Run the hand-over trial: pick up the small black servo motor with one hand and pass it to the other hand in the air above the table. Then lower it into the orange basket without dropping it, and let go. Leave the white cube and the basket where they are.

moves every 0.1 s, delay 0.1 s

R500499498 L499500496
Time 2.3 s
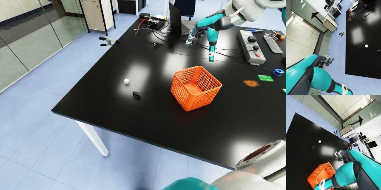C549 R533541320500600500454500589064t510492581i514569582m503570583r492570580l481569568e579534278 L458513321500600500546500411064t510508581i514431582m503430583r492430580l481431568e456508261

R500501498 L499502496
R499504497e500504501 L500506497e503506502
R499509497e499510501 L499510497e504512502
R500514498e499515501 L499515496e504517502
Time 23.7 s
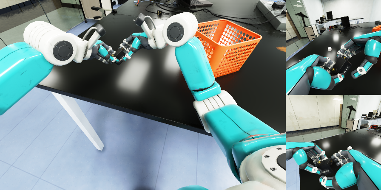C549 R486550331425562477473503596040t509506582i514556583m503556583r491555580l482558572e543565292 L480553330566573518526500403015t513481582i514456583m503457583r492464580l481462572e438539258

Ri500499500 Lt498483494i500513496m500505498
hold
hold
R499500500498499500500t500505500i500495500m500495500r500495500l500495500
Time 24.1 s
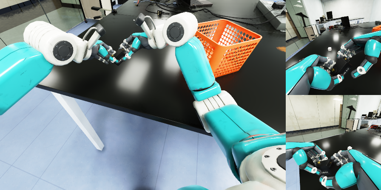C549 R486550331425562477473503596039t509506582i513555583m503555583r491556580l482557572e543565292 L480553330566573518526500403015t511482582i514457583m503457583r492464580l481462572e438539258

R499500501496497500500
R499499501495496500500t500505500i500495500m500495500r500495500
R499499500495497500500t500504500i500495500m500495500r500495500l500496500
R499499499t500504500i500495500m500495500r500495500l500495500
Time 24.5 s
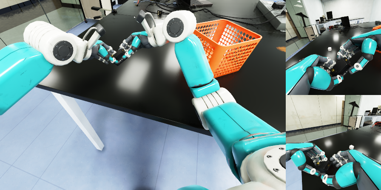C549 R486550332426561470469508595029t510511582i513550583m503550583r492550580l482552572e542563293 L480553330566573518526500403016t510482582i515457583m503456583r492464580l481462572e438539258

Rt500504500i500495500m500495500r500495500
Rt500499500i500495500m500495500r500495500l500495500
Ri500495500m500495500r500495500l500495500
Ri500495500m500494500r500495500l500495500
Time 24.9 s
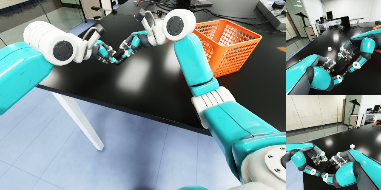C549 R486550332426560469468510594022t509512582i513544583m503544583r492544580l481546572e542563293 L480553330566573518526500404016t510482582i515457583m503456583r491464580l481462572e438539258

Ri500495500m500494500r500495500l500494500
Ri500495500m500494500r500495500l500494500
Ri500495500m500499499r500495500l501494500
Rt501504500i500498500m500498499r500493500l501494500 Lt503482493i499511496m500507497r501501499
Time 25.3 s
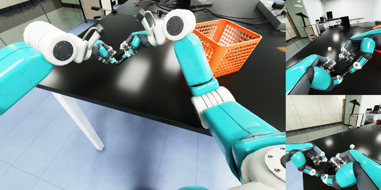C549 R486550332426560469468510594019t509510582i513539583m503539584r491538580l481539572e542563293 L480553330566573518526500403016t509482582i515458583m503456583r491464580l481462572e438539258

Rt501512498i500497498m500497498
Rt502518496i500493497m500495498
Rt502520495i500491496m500494498
Ri500490496m500493497
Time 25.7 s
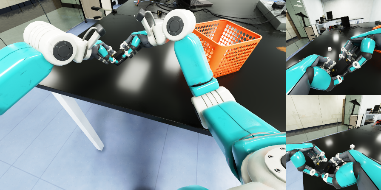C549 R486550332426560469468510594016t510513582i514539583m503539583r491532581l482534572e542563293 L480553330566573518526500403016t510482582i514458583m503457583r492464580l481462572e438539258

Ri499488495m501491496r500499500l500499500
Lt502490497i499506498m500503499
Rt501519495 Lt500499500i500501500m500501500
Lt500502500i500498500m500498500r500498500l500498500
Lt500503500i500496500m500496500r500495500l500495500
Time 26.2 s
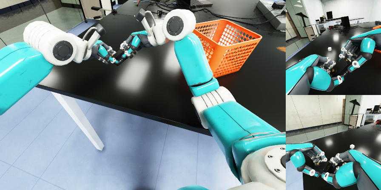C549 R486550332426560469468510594016t509513582i514538583m504539583r491532581l482533572e542563293 L480553330566573518526500403017t510484582i514457583m503457583r492464580l481462572e438539258

Lt500508500i500490500m500490500r500486500l500486500
Lt500518500i500482500m500483500r500473500l499479499
Lt500515500r500479500
Lt500509500l500488498
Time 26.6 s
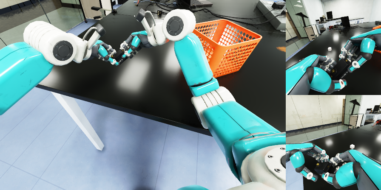C549 R486550332426560469468510594016t509513582i514538583m504539583r491532581l482533572e542563293 L480553330566573518526500403042t510495583i514443583m503444583r492445581l481445572e438539258

Ll501495499
hold
hold
hold
Rt503519495i500490496m499492497 L497496497
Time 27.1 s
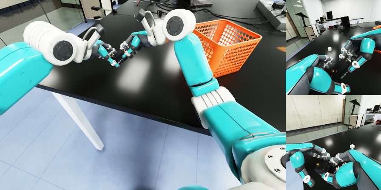C549 R486550332426560469468510594016t509513582i514538583m504539583r491532581l482533572e542563293 L480553330566573518526500403053t510501582i514438583m503438583r492438580l481437571e438539258

L490488495
L482480493
L475475491
R504498500500501499500 L471475490
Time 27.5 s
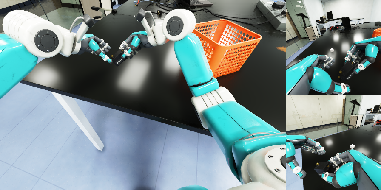C549 R486550332426560469468510594016t510513582i515538583m502538584r491531581l482533572e542563293 L475548328566573518526500404053t510501582i514438583m503438583r492438580l481437571e435537257

R512494503500505497500 L470477490
R521490506500509496500 L472481490
R528488509499511495500 L477485491
R533486511499513494500 L484490493
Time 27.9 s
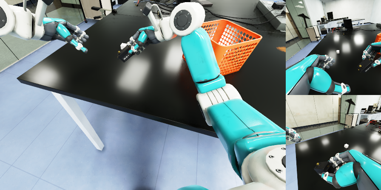C549 R492548335426563475477511597016t511513582i515538583m502538584r491531581l482533572e545561294 L463539325566573518526500404053t510501582i514438583m503438583r492438580l481437571e430533253

R537484513499515492500 L492495496
R540483514499517492500t501520495
R540483514499517492500
R540483514499517492500
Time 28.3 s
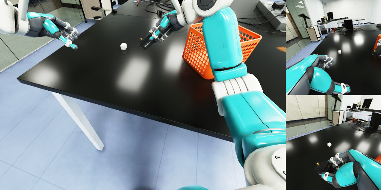C549 R508541342430571491501514599016t510513582i515538583m502538584r491531581l482533572e551554295 L460537324566573518526500403053t510501582i514438583m503438583r492438580l481437571e429532251

R540484514499517492500
R540486514499517492500
R540489514499516491500
R540491515499516492500
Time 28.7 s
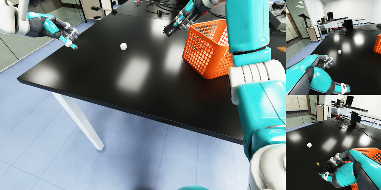C549 R526536349438578506527514595016t510513582i515538583m502538584r491531581l482533572e556546296 L460537324566573518526500403053t510501582i514438583m503438583r492438580l481437571e429532251

R540494515499517492500t500519494i498489495m501492496
R539497514499517492500
R539499514499517491500
R539500514499517491500
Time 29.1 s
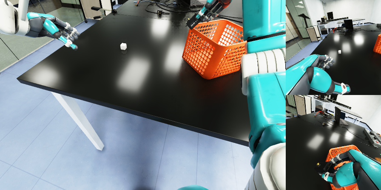C549 R543534357451585518551512585016t510513582i512538583m503538584r491531581l482533572e558539296 L459537324566573518526500404053t510501582i514438583m503438583r492438580l481437571e429532251

R539500515500517491500
R537500514500516492500
R534500513500515493500
R530499512500513493500
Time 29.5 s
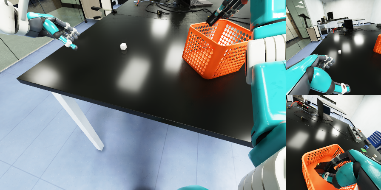C549 R560534364467590527571506570016t510513582i512538583m503538584r491531581l482533572e557533297 L459537324566573518526500404053t510501582i514438583m503438583r492438580l481437571e428532251

R524499509500511494500
R515499504500508496500
R507499499500504497500e486476499
R502499496e491486499 Le501497501
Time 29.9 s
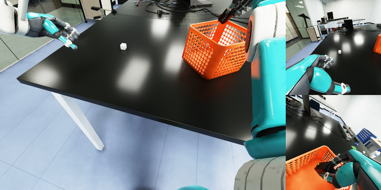C549 R570534369477593530580501559016t510513582i512538583m503538584r491531581l482533572e552521297 L459537324566573518526500404053t510501582i514438583m503438583r492438580l481437571e428532251

Rt499519495i501489496
hold
R499500496 L500499498
hold
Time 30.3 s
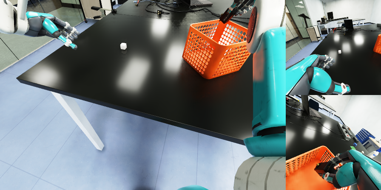C549 R571534369478593530581500559016t508513582i513538583m503538584r491532581l482533572e550517297 L459537324566573518526500404053t510501582i514438583m503438583r492438580l481437571e428531251

R499501495500501500500
R499512496498502500500e501512503
R500525496496503500500e500513504
R501535497495503500500t503520495i500491497e500518506
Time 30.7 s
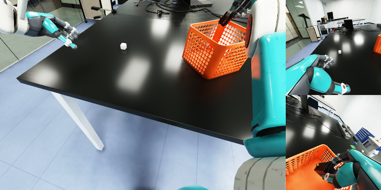C549 R571538369479593528582501558016t508513582i513538583m503538584r491532581l482533572e550519297 L459537324566573518526500404053t510501582i514438583m503438583r492438580l481437571e428531251

R502539497495503501500e497515504
R500540497495502501500e499522504
R499540496t502519495i499489496e498518502
R500537496498500500500e498516503
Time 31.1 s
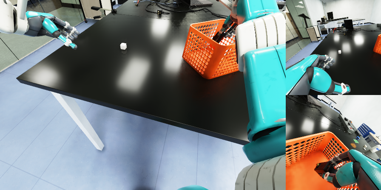C549 R572554369479595522584506554016t509513582i514539583m503539584r491532581l482533572e550526299 L459537324566573518526500404053t510501582i514438583m503438583r492438580l481437571e428531251

R499532495499500500500
R498526495499500500500
R498521494e498514501
R498514494e499512501
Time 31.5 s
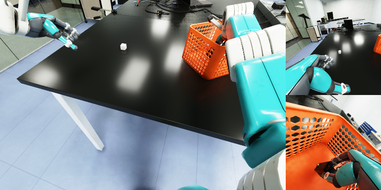C549 R572568370479596520584507554016t509513582i512539583m503539584r491532581l482533572e550533300 L459537324566573518526500403053t510501582i514438583m503438583r492438580l481437571e428531251

R499509494
R499505494500500500500
R499502494
R498501495
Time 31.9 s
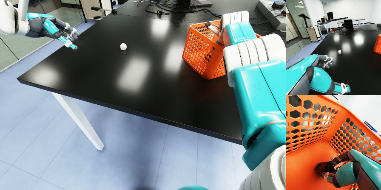C549 R572572369478596520584508554016t509513582i512539583m503539584r491532581l482533572e550536300 L459537324566573518526500403053t510501582i514438583m503438583r492438580l481437571e428531251

hold
R498500496500500501500
hold
hold
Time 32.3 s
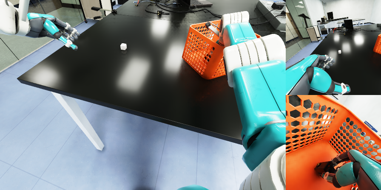C549 R572572369478595520584508554016t510513582i512539583m503539584r491531581l482533572e550536300 L459537324566573518526500404053t510501582i514438583m503438583r492438580l481437571e428531251

Rt500511498i501493498m500495498
Rt500501500i500499500m500499500
Rt500498500i500502500m500502500r500502500l500502500
Rt500496500i499504500m500504500r500505500l500504500
R499500496t500493499i499512499m500512499r499512500l500510500
Rt500487499i500519498m500516499r499524500l499521501
Rt500494500i501515499m500514499r500520500l500521500
